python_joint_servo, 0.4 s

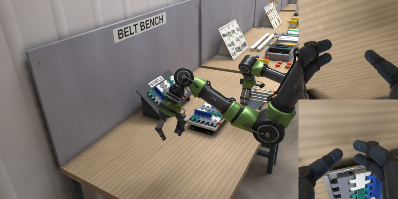R joints 3 -8 113 -29 -102 -100, 410 -260 906, 0 21 -98, 1 98 21, 16, tips 0 -17 145, 12 16 146, -12 16 146. L joints 7 11 111 -33 -96 -133, 528 338 1022, 0 0 -100, 43 90 0, 50, tips 0 34 146, 12 -33 147, -12 -33 147. Torso joints 719. Base. Camera 36 1111 1641, 54 -71 -45, -82 -57 -8
right.servo_j([0.052, -0.132, 1.974, -0.498, -1.787, -1.739])
right.gripper.move(0.016)
right.move_thumb(0.000, -0.017, 0.145)
right.move_index(0.012, 0.016, 0.146)
right.move_middle(-0.012, 0.016, 0.146)
left.servo_j([0.129, 0.185, 1.934, -0.570, -1.671, -2.330])
left.gripper.move(0.050)
left.move_thumb(0.000, 0.034, 0.146)
left.move_index(0.012, -0.033, 0.147)
left.move_middle(-0.012, -0.033, 0.147)
torso.move(0.719)
base.move(0.000, 0.000, 0.000)

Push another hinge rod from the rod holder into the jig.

right.servo_j([0.344, -0.141, 1.947, -0.615, -1.558, -1.979])
left.servo_j([0.129, 0.185, 1.934, -0.571, -1.671, -2.330])
